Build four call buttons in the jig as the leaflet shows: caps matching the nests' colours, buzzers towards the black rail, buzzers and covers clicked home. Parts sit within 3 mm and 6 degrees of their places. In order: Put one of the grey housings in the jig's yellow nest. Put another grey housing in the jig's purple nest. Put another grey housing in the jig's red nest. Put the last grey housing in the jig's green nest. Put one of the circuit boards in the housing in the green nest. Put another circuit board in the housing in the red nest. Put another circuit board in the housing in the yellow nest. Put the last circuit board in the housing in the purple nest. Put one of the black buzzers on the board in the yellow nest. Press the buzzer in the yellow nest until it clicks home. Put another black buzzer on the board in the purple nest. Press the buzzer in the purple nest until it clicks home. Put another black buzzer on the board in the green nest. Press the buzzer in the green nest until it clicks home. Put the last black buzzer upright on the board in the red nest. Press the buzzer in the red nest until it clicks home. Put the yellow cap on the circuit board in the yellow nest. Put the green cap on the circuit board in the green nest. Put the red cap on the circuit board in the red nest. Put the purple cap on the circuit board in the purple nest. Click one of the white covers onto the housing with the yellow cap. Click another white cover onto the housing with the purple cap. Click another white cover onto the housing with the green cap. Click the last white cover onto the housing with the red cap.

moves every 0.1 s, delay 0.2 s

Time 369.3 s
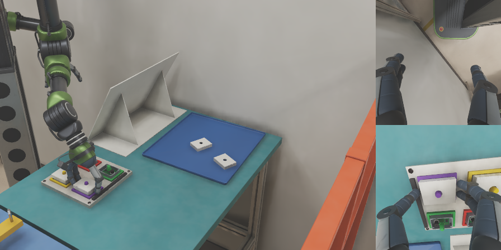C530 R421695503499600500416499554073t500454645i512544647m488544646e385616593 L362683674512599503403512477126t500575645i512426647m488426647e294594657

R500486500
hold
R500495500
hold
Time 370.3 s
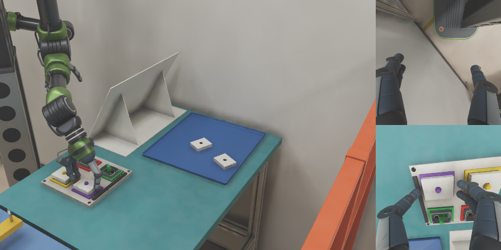C530 R421691503499600500416499554072t500455645i512544647m488544646e385616594 L362683674512599503403512477126t500575645i512426647m488426647e294594657

R533482498500483500500i500498500m500498500
R550485496500476500500t500513498i500490499m500490499
R562489496500471499500t500505500i500496500m500496500
R569492495501469499500t500515498i500488499m500488499
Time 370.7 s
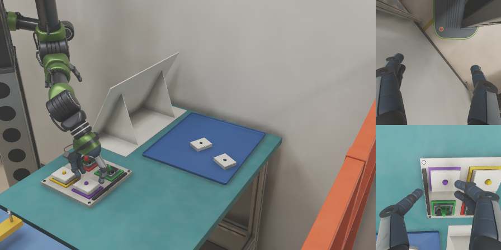C530 R428685503499600499410499544062t500460645i512539647m488539646e384616592 L362683674512599503403512477126t500575645i512426647m488426647e294594657

R572494495501468499500t500495501i500503501m500503501
R573495495501469499500
R574496496501470499500
R575497497501471499500i500503500m500503500
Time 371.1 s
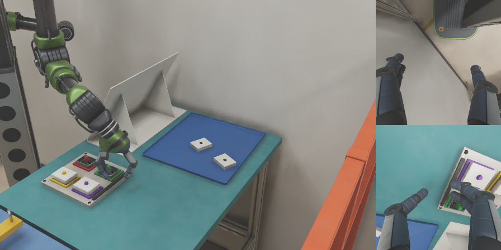C530 R450683501499600499401499511047t500468645i512533647m488533646e386619578 L362683674512599503403512477126t500575645i512426647m488426647e294594657

R576497499501472499500
R577498501501474499500
R578499504501475499500
R578500509501478499500
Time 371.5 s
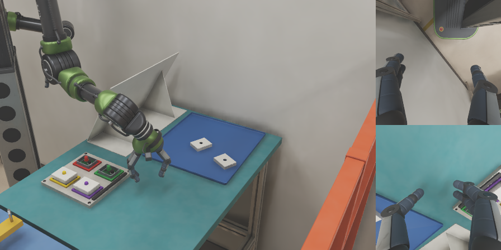C530 R474682499499600499402499478058t500462645i512537647m488537647e398619561 L362683674512599503403512477126t500575645i512426647m488426647e294594657

R579500515500480499500
R578501523500484499500
R575503531500489499500
R569505543500494499500
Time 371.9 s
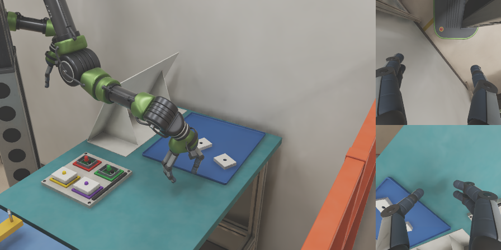C530 R501682502499600500411499454058t500462645i512537647m488537647e416615548 L362683674512599503403512477126t500575645i512426647m488426647e294594657

R562507553500497499500
R550509561
R538510563
R525512561
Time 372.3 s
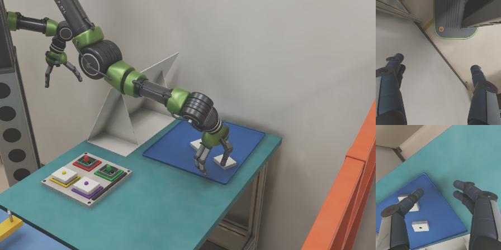C530 R524684515499600500415499447058t500462645i512537647m488537647e434607545 L362683674512599503403512477126t500575645i512426647m488426647e294594657

R515512555
R508513545
R504513536
R501513524
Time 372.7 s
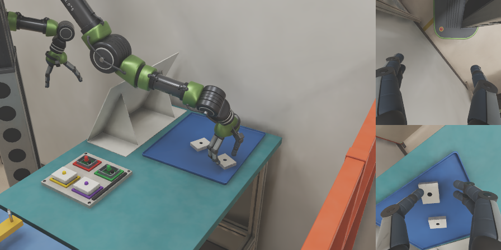C530 R533688535499600500415499447058t500462645i512537647m488537647e441604551 L362683674512599503403512477126t500575645i512426647m488426647e294594657

R500511514
R499507506
hold
R499500501
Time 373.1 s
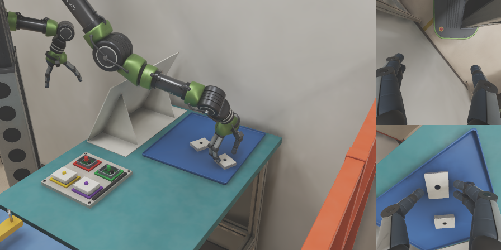C530 R534693542500600500415499447058t500462645i512537647m488537647e442604554 L362683674512599503403512477126t500575645i512426647m488426647e294594657

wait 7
R498498500
hold
hold
hold
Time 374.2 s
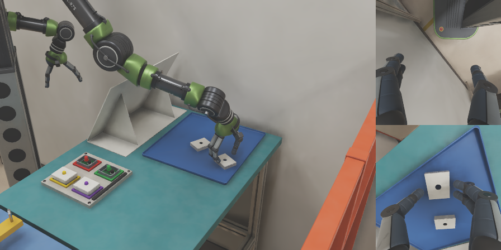C530 R534693543500600500415500447058t500462645i512537647m488537647e442604554 L362683674512599503403512477126t500575645i512426647m488426647e294594657

R499507500
R499513500
R499515500
R499512501
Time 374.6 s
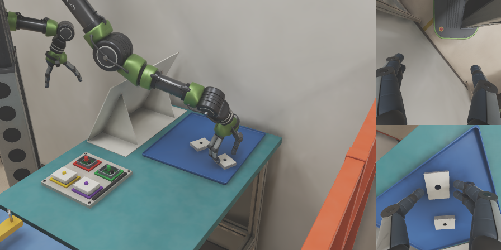C530 R534694543500600500415500447058t500462645i512537647m488537647e442604554 L362683674512599503403512477126t500575645i512426647m488426647e294594657

hold
R499502501
hold
hold
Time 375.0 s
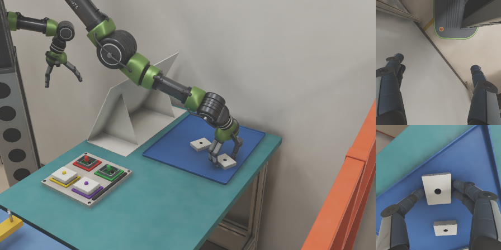C530 R534698543500600500415500447058t500462645i512537647m488537647e445602553 L362683674512599503403512477126t500575645i512426647m488426647e294594657

Rt500504500i500496500m500496500
Rt500505500i500495500m500495500
Rt500505500i500495500m500495500
Rt500505500i500495500m500495500
Rt500505499i500495499m500496499
Rt500517495i500487497m500487497
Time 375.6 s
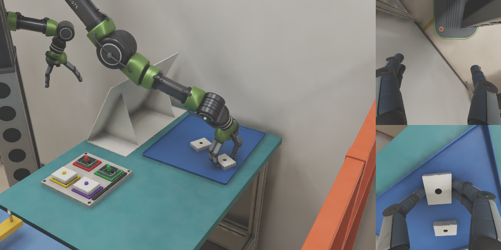C530 R534699543500600500415500447050t500466646i512533647m488533647e446602553 L362683674512599503403512477126t500575645i512426647m488426647e294594657

Rt500528490i500478494m500478494
R499499500t500530489i500476493m500476493
Rt500529489i500474492m500475492
Rt500528490i500475493m500475493
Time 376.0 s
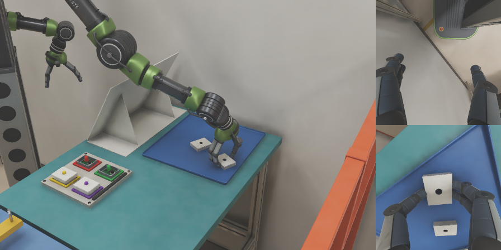C530 R534699543500600500415500447045t500470644i512532647m488532646e445602553 L362683674512599503403512477126t500575645i512426647m488426647e294594657

hold
R499497500t500527491m500476493
R499494500
R498487498500499500500
R496479492500498500500
R491473478500494500500
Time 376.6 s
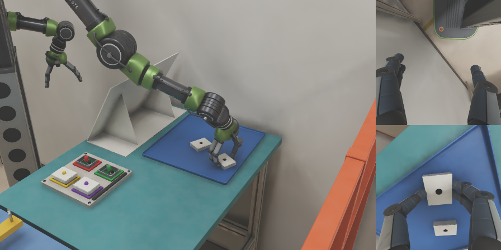C530 R534698543500600500415500447045t500470644i512532647m488532646e445602554 L362683674512599503403512477126t500575645i512426647m488426647e294594657

R484471462500490500500
R474472448500485500500t500526491i500476493
R465476442501483500500
R454480442500481500500
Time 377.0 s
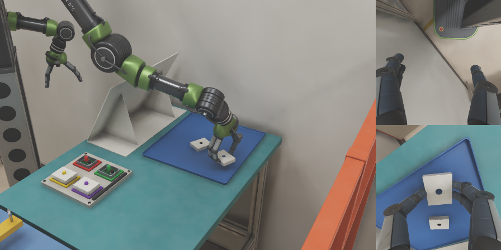C530 R532691537500600500418500443045t500470644i512532647m488532646e440605552 L362683674512599503403512477126t500575645i512426647m488426647e294594657

R445483448500481500500
R435487459500482501500
R428489469500484501500
R422492482500487501500
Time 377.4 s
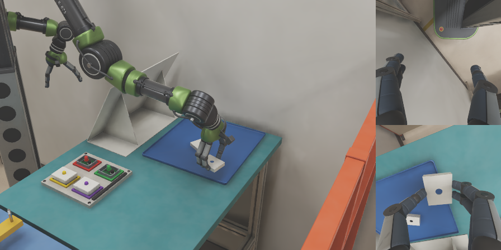C530 R518684518501600500431500427045t500470644i512532647m488532646e432608546 L362683674512599503403512477126t500575645i512426647m488426647e294594657

R418495493500491501500
R416497503500494501500
R416499510
R417501516
